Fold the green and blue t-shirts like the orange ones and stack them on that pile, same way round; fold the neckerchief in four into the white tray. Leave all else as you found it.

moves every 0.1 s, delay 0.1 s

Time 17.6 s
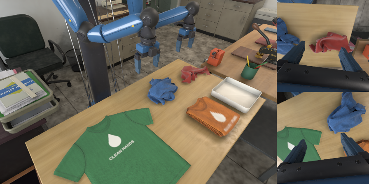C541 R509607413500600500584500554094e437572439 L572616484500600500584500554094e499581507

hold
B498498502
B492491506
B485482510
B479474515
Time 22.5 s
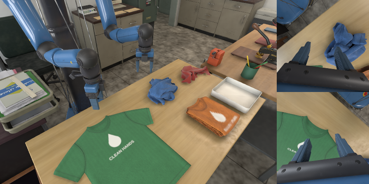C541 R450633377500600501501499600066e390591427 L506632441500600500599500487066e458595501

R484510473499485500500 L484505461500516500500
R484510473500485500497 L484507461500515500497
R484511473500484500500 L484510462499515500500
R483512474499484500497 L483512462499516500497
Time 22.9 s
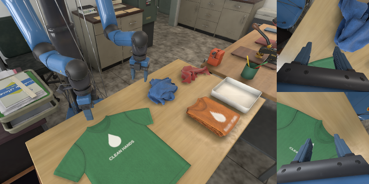C541 R444637367501600501480499598060e388590423 L500635426500600501594500467060e459593494

R483512475499485500500 L483513463500516500500
R484513476499485500497 L483514463500515500497
R485514476499484500500 L483516463499515500500
R484514477500484500497 L483517464499516500500
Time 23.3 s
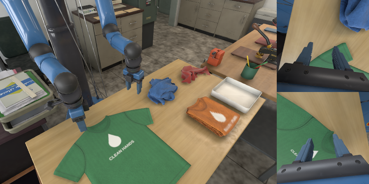C541 R436643355500600500457500590054e387589418 L492641409500600501583500445054e459588483

R485514478500486500500 L483516467499515500500
R487513481499487500500 L485515470499513500496
R489510486499489500500 L488513477499510500500
R492507490500492500500 L491509483499508500500
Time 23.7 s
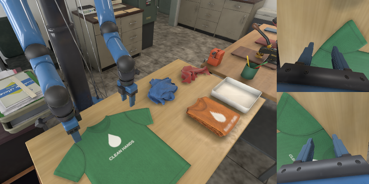C541 R430649346500600500438500579051e386587413 L485649395500600500570500428050e459582472

R496503495 L496504492
R499500499499499500503 L499500498
hold
hold
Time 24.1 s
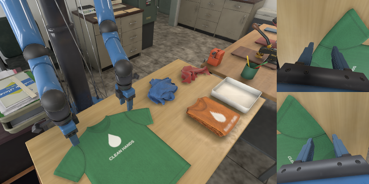C541 R429651344500600500434500575051e385586412 L483650392500600500566499425050e459579467

R499500500
R499500500500501500496 L500500500
hold
hold
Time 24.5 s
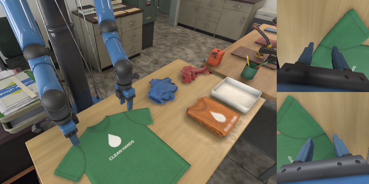C541 R428651344500600500434500576054e385586412 L483650392500600500566499425050e459579467

R500500500500500500506
hold
R500499500
L501500500
hold
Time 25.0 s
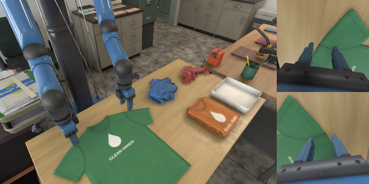C541 R428651344500600500434500576050e385586412 L483650392500600500566499425050e459579467

hold
L500499500
hold
R500504499 L499503500
R498511498 L499510498
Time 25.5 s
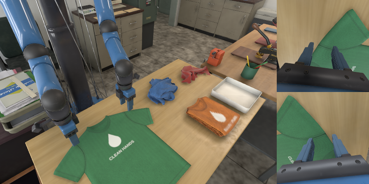C541 R429651344500600500434500576050e385586412 L483650392500600500566499425050e459579467

R497516497 L498516497
R497518496 L498518497
R498517497 L499517498
R499513499 L500513499
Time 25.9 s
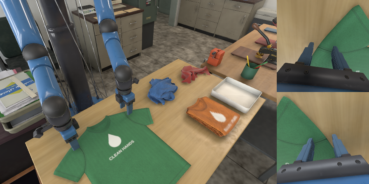C541 R427658343500600500434500576050e386585410 L483658391500600500566500425050e460577465

R500509500 L500509500
R500506500 L500507500
R500504501 L500504500
R500505501 L500503500
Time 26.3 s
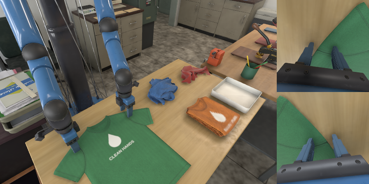C541 R427661342501600499434501576050e386584409 L483661390500600499566499425050e460574462

L500504500
L500504500501500501500
hold
hold
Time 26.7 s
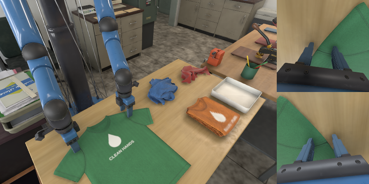C541 R427661342501600499435502576050e386584409 L483661390500600499566499425050e460574461

hold
R500505501502499501493 L499503501501500501493
R500504501
R500504501501500501500
L500503501
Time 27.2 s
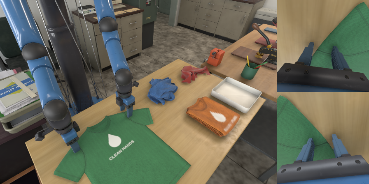C541 R427661342501600499434501575050e386584409 L483661390500600499566499425050e460574461

hold
hold
R499504502501500501493 L499503502501500500490
L499503502501500500490
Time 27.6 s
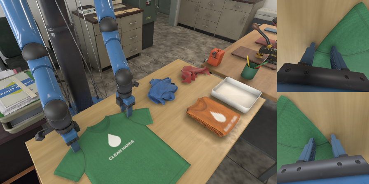C541 R428661342501600499434501575037e386584409 L483661390500600499566499425036e461574461

R499504502502500501497 L499502502501501501503
R499504502502500501490
hold
R498504503501500500509
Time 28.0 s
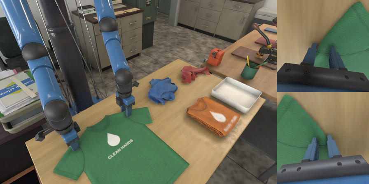C541 R428661342500600499434501575026e387584408 L483661390500600499565499424036e460574462

L500502501501499500490
R498504502501500501500 L500502501501499500490
R499504501501500501494 L500502501500500500490
hold
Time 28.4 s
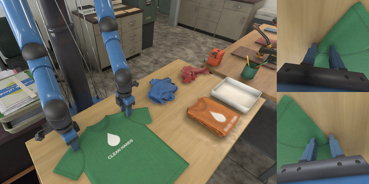C541 R427661342501600499434501575035e386584409 L483661390501600499566499425035e460574461

hold
hold
hold
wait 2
L500502501501500501505
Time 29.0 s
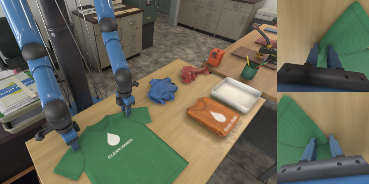C541 R428661342501600500434501575030e386584409 L483661390501600499566499425026e460574462

hold
L500502500501500500497
hold
hold
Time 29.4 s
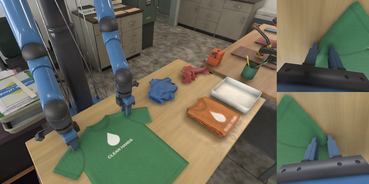C541 R428661342501600499434501575027e387584408 L483661390500600500566500425031e460574461

R499504502501500501504 L500502501
hold
hold
hold
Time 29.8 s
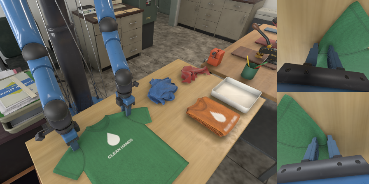C541 R428661342500600500434501575028e387584408 L483661390500600500566499425028e460574461

R499504501501500500490 L500503501500500500490
L500503501500500501490
L499502502501500501503
hold
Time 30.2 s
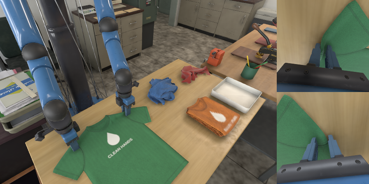C541 R428661342501600500434501575027e386584409 L483661390500600499566499425018e460574462

hold
hold
R499504502500500501490 L500502501500500500490
R499504501500500501490 L500502501500500500490
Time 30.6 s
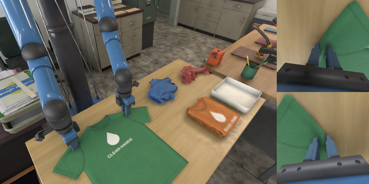C541 R428661342501600500434501575015e386584408 L483661390500600499566499425022e460574462

R499504502501500501500 L500502501501500500490
hold
hold
hold
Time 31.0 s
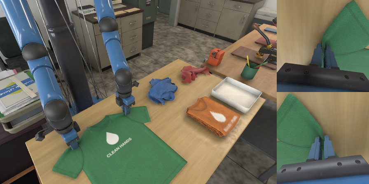C541 R428661342500600499434501575012e387584409 L483661390501600500566499425012e460574462

R499504502501500500496 L500503501500500501496
hold
R499504502501500501496 L499502502501500500500
hold
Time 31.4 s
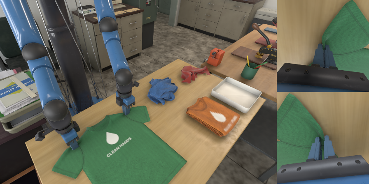C541 R428661342501600499434501575012e386584409 L483661390500600499566499425006e461574462

L500503501
hold
L500502501500500500495
hold
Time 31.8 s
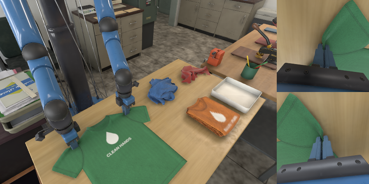C541 R428661342500600499434501575007e387584408 L483661390500600500566499425006e460574461

hold
hold
hold
hold
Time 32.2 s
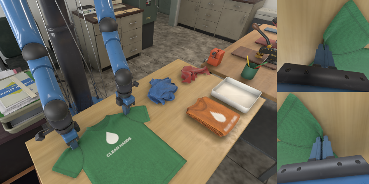C541 R428661342500600500434501575007e387584408 L483661390500600499566499425004e460574462

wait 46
R499498501500500500500 L500496500
R500491500 L501489500500500500500
R501481499499500499495 L502481499499500499500
R501473499498500498500 L502474499498500498500
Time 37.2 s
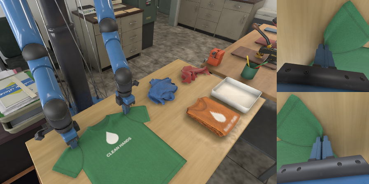C541 R428660342500600499434501575006e386585409 L483659390500600499566499425003e460575463

R501468500496500497500 L501469500496500496500
R501465500494500495500 L501465500494500494500
R502461500491500492500 L501461500491500492500
R502458501489500490500 L501458501489500490500
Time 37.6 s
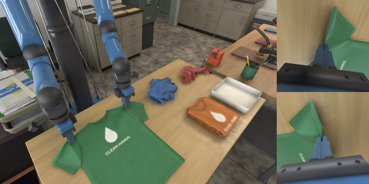C541 R428646342506600493434509575003e383588414 L484646390506600493565490425003e457582470

R502457502488500489500 L501457502488500489500
R502458502487500488500 L502458502487500489500
R502461502487500488500 L502461502487500489500
R501464503487500489500 L501464502488500488500
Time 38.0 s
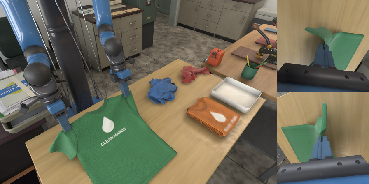C541 R429627342522594475438533571003e377593423 L484627390521594475562467429003e452589481

R501465503487500489500 L500465503488499488500
R500467503488500489500 L500467503487499489500
R500471504488500489500 L500470504488500490500
R500475504489500490500 L500475504489500490500
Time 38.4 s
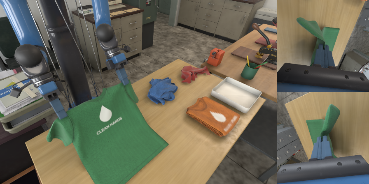C541 R430612344537583458445556562003e372596431 L485611391537583458555444438003e448593489

R499480503491500492500 L499481504491500492500
R499486502494500494500 L499486503494500494500
R500493501497500497500 L500493501497500497500
L500498500499500499500
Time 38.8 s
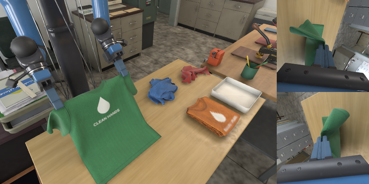C541 R429602345546572448453570554003e368598438 L484602393546572447547430446003e446595495

hold
hold
L500500500
hold
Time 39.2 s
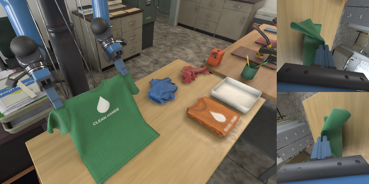C541 R430602345547571447453570553003e368598438 L484602393546571447547429447003e446595495

hold
hold
hold
hold
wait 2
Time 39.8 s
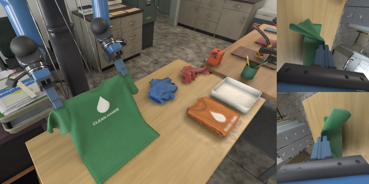C541 R430602345547571447453570553003e368598438 L484602393546571447547429447003e446595495

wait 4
R500497500 L500497500
R500491500e500491501 L500491500e500491501
R500483500e499482502 L500483500e500482501
R499477501e500478501 L500477501e500478500
